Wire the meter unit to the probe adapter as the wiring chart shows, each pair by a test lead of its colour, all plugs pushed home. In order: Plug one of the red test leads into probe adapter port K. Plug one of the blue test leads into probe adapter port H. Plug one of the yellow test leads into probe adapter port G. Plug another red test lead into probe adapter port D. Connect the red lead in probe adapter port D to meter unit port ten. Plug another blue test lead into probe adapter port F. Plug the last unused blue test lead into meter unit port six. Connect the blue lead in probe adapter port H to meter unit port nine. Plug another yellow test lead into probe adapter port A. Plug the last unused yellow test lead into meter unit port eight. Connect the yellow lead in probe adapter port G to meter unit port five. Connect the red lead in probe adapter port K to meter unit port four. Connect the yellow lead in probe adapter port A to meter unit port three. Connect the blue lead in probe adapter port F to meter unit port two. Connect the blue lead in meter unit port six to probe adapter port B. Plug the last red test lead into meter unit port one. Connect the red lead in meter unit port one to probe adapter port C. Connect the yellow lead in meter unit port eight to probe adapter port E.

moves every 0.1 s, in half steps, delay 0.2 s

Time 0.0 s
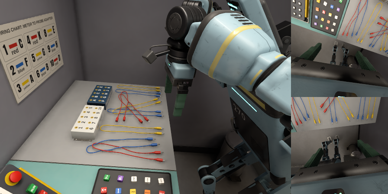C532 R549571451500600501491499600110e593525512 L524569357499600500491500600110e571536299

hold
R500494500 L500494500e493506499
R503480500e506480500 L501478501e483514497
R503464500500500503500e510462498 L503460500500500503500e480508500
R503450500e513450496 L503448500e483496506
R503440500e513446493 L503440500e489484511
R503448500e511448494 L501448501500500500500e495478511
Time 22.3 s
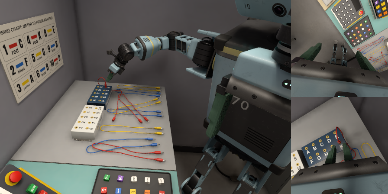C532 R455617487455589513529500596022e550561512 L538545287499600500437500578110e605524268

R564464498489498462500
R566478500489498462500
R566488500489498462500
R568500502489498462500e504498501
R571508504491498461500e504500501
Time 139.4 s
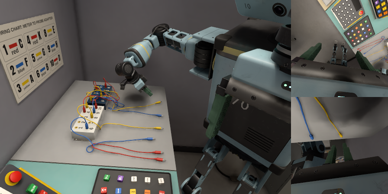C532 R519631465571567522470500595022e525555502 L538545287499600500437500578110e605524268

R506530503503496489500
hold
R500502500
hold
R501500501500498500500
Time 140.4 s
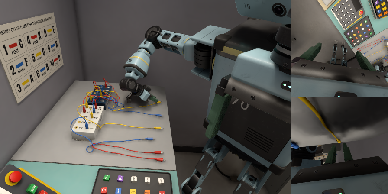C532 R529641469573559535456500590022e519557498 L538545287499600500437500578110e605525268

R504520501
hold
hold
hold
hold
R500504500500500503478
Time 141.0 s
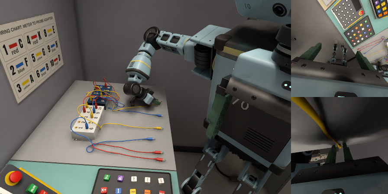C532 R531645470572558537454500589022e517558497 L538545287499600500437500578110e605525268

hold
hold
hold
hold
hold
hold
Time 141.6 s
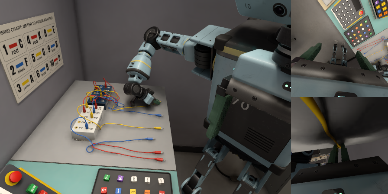C532 R531645469572559537454501589011e517558497 L538545287499600500437500578110e605525268

R496480504497504509500
R493456502493510516500
R486434495489514523500e579472551
R474426486488516530500e586482547
R461426479488516533500
R451432473489516531500
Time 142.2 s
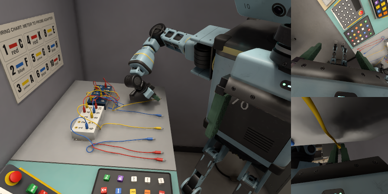C532 R528635469565570528461500592011e533553506 L538545287499600500437500578110e605525268

R439438466489518531500
R429446462489518531500
R417454456491518533500e487512496
R410458452492516531500e473516491
R406464448493516533500e460510484
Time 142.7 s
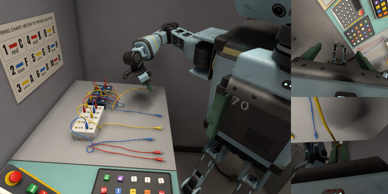C532 R512618460544589511476500597011e539553509 L538545287499600500437500578110e605525268

R402472446493516533500e453508477
R396474444495516534500
R400482445498516531500
R397482442498516531500
R396486444498516531500
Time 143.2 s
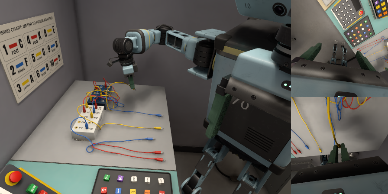C532 R486610446517599502491500600011e526554503 L538545287500600500437500578110e604525268

R396490444499516533500
R397494445502514532500
R397498445502514532500
R396502444502516532500
R396508444503516534500e447502440
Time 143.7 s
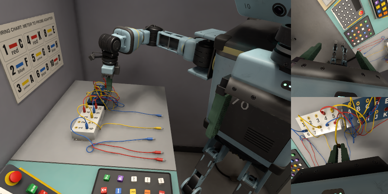C532 R458606431489599501505500600011e510555491 L538545287499600500437500578110e605525268

R402516446505516535500e451502439
R412528453506516534500e458506443
R427546463508516532500
R456560477506514531500
R481570490508512527500
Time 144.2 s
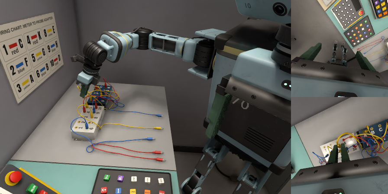C532 R431612416458590510522500598011e498556475 L538545287499600500437500578110e604525268

R501570499506510520500
R511556500504506513500
R523536500502504507500
R528520497501502504500
R520508500
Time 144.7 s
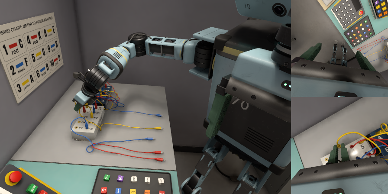C532 R430626415445582517529500596011e496561472 L538545287499600500437500578110e605525268

hold
hold
hold
R503502500
R504502499
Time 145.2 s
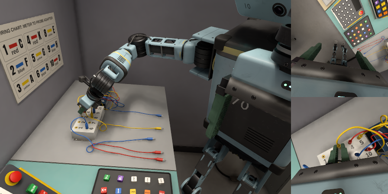C532 R433628415445581517530500595011e496562472 L538545287499600500437500578110e605525268

R503508500
R500512500
R500518500
R500522500
R503530500
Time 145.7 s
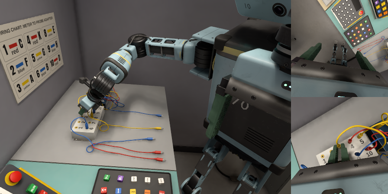C532 R434630415444581518530500595011e496563472 L538545287499600500437500578110e605525268

R504536499
R504532499
hold
hold
R503512500
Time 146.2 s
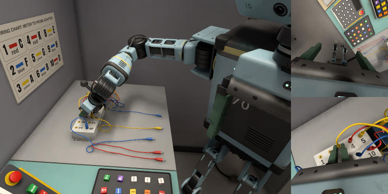C532 R434633415443580518530500595011e496564471 L538545287499600500437500578110e605525268

R500506500499500496510
R500504500499500496506
hold
hold
R501494499500498500505
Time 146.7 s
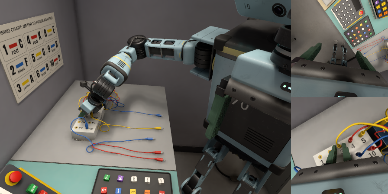C532 R434633415445581518530500595017e496564471 L538545287499600500437500578110e605525268

R508472497498498493500
R520446497496498487500e507474515
R535422498493496479500
R551414499491494469500
R562424505491494463500
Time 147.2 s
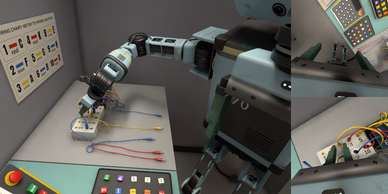C532 R438623414452586514528500596022e498559475 L538545287499600500437500578110e605524269

R565436510489494462500
R568454513491492461500
R572468517492492462500
R577482521492494462500
R578490523491494461500
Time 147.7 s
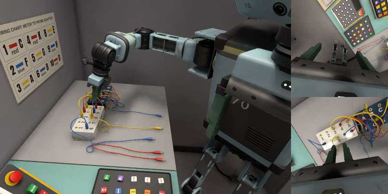C532 R458607417486599503521500598022e503555482 L538545287499600500437500578110e605524268

R580500524492494459500
R582510527494492461500
R585516530494492461500
R590520531494494461500
R591526532495494462500
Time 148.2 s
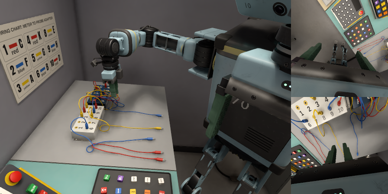C532 R477608424517598497516500599022e510554490 L538545287499600500437500578110e605524268

R591532532497494460500
R591538530497494460500
R588542530497494460500e522508518 Le500500500
R585548530497492460500
R580554527497492460500
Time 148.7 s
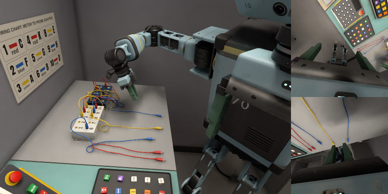C532 R502617432551586495510500599022e517555497 L538545287499600500437500578110e605524268

R570566523498494462500
R555572517498494462500
R536568512498494468500
R518558507498496476500
R507534504500498489500
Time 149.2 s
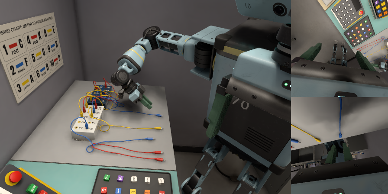C532 R519634437578563497504500600022e513558493 L538545287499600500437500578110e605524268

R503512503
hold
R500500500500500500500
R499500499
R504502499500502500500
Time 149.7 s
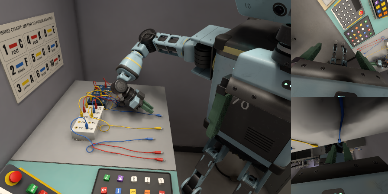C532 R520638438581559498503500600022e510560491 L538545287499600500437500578110e605524268

R525506500500512500500
R550512501500522500500
R550522501500520500500
R537530499500514500500
R517528500
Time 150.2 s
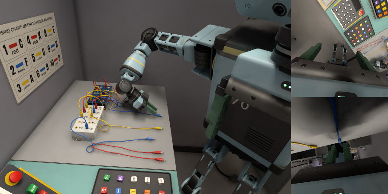C532 R528641438580559489514500599022e514559494 L538545287499600500437500578110e605524268

R504520499
R499510499
hold
hold
hold
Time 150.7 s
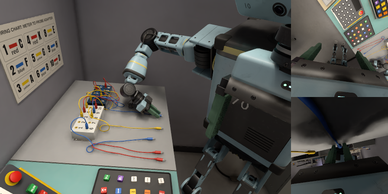C532 R530645438580558486517500599022e514559494 L538545287499600500437500578110e605524268

R500502500501500501478
hold
hold
R501502504500500500500
hold
hold
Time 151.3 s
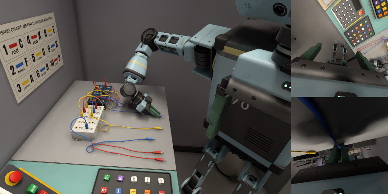C532 R530645437580559486517500599011e514559494 L538545287499600500437500578110e605524268

hold
R499478501503498508500
R494452500505498518500
R483428495505498530500
R470420491506498534500e550476537
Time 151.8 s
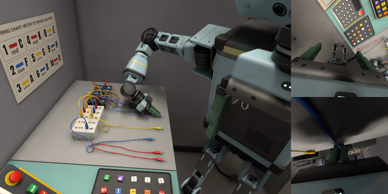C532 R529640437576564487517500599010e517557497 L538545287499600500437500578110e605524268

R456422485506496537500e537490525
R443430481505496535500
R430440477505496535500
R420444473505496535500
R412452468506496537500
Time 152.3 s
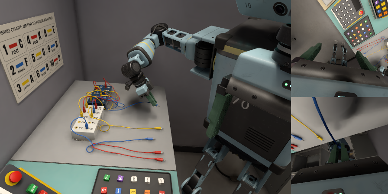C532 R518622434553584492514500599010e525553502 L538545287499600500437500578110e605524268

R403460465505498538500
R398466465503498537500
R395472465503496534500
R392478462503496534500
R392482462502498535500
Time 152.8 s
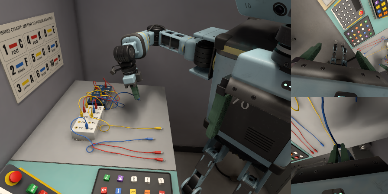C532 R493611425523597497511500599010e514554494 L538545287499600500437500578110e605524268

R390486464503498537500
R389490462503498537500
R389498462503496537500
R389504462503496537500e465500455
R393512464503496537500
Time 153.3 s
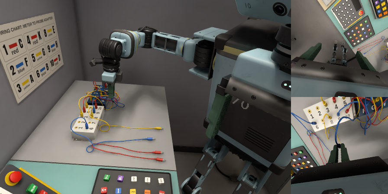C532 R463606415491600501509500600010e503556482 L538545287499600500437500578110e605524268

R399520466502496538500
R415540473502496538500
R433556480502496538500
R459570488502498535500
R479574493502498527500
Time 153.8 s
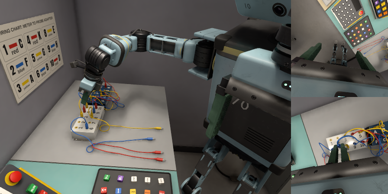C532 R437612406458591502506500600010e497558473 L538545287499600500437500578110e605524268

R494564497500498517500
R500548500499498510500
R501526501
hold
hold
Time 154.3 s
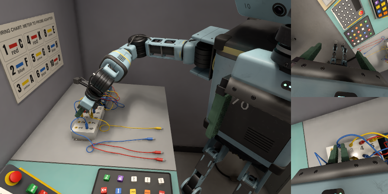C532 R433627405443582502504501600011e496563472 L538545287499600500437500578110e605524268

R503502503501500501500
R503504503503500503500
R503508503
R501512499
R500518500
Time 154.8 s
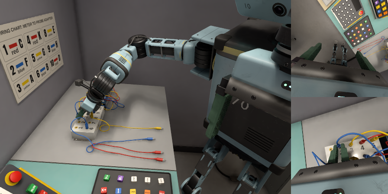C532 R434628405442581503504500600011e497564472 L538545287499600500437500578110e605524268

R500522500
R501530501
R504536501
R504532501
hold
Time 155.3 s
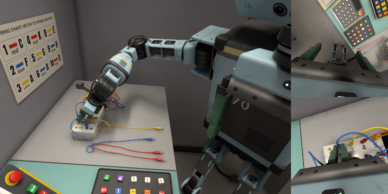C532 R434632405440580503504500600011e496565471 L538545287499600500437499578110e605524268

hold
R501512501
R500506500500500494510
R500504500500500494507
R500504500500500497500
hold
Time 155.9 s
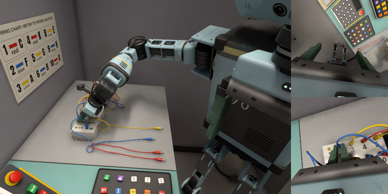C532 R434633405441581503504500600011e496565471 L538545287499600500437500578110e605525268

hold
hold
R503494500500500497505
R510472498498500493500e502480507
R518446498500498486500
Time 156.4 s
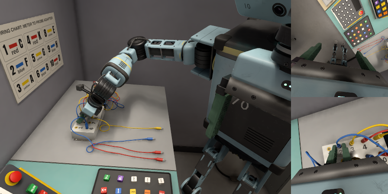C532 R434633405442581503504500600021e496565471 L538545287499600500437500578110e605524268

R534424497500498477500
R548416496499498469500
R555420492499498463500
R558436492499498460500
R561454489498498459500
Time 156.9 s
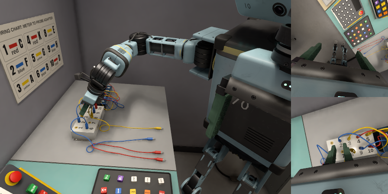C532 R444614404461592501503500600023e497558474 L538545287499600500437500578110e605524268

R561468489498500459500
R563482489501500459500
R565492488499498460500
R566500489499498460500
R566508489499498460500
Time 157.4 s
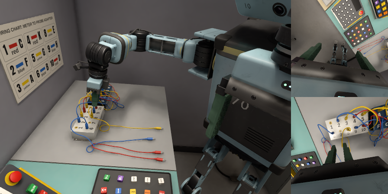C532 R459606402493600500502500600023e496556471 L538545287499600500437500578110e605524268

R569516486501498462500
R572520486501498462500e494504489
R573526487499498460500
R573530487499500460500
R573538487502500460500
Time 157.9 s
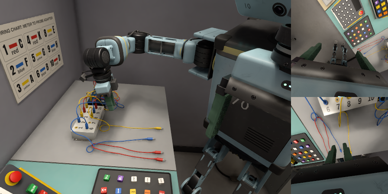C532 R477610398528596500500500600023e494558468 L538545287499600500437500578110e605525268

R572542486501498462500
R569548486499498460500
R565556488499498460500
R556566491501498462500
R547572492501500462500
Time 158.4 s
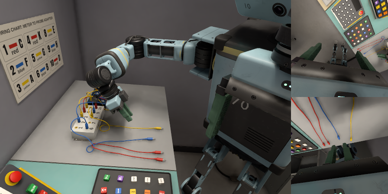C532 R496621395560580501499500600023e493565464 L538545287499600500437500578110e605524268

R530568495501500467500
R516558498500500475500
R506534500
hold
R500500500
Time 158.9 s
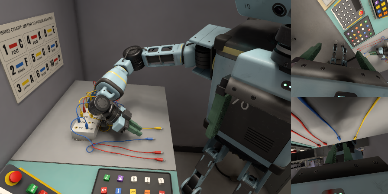C532 R505638394581559502498500600023e492576457 L538545287499600500437500578110e605525268

R500500500500500500500
R500500500
R504500499
R527506501500498500500e500494503
R551514502500496500500
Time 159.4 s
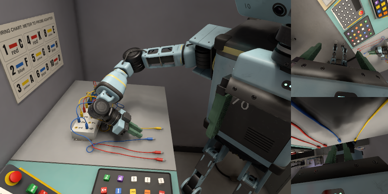C532 R505638393581559502498500600023e492576457 L538545287499600500437500578110e605524268

R551522502500496500500
R537530502
R517526500
R506520500
R500510500
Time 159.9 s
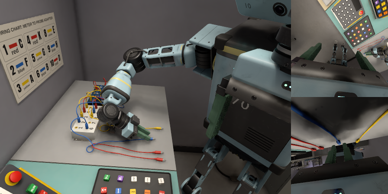C532 R516643394581558504495500600023e493578457 L538545287499600500437500578110e605524268

R500504500
hold
hold
R500502500500500500478
hold
hold
